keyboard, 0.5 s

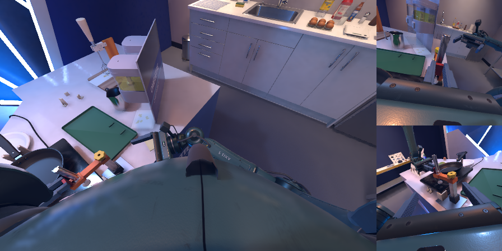R -176 437 188, -95 17 -26, -26 0 97, 108. L -389 452 105, 59 14 79, 80 0 -60, 18. Base. Head 4 54. Camera 631, 0 81 59, 100 0 0

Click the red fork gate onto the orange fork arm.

L> f6 x18
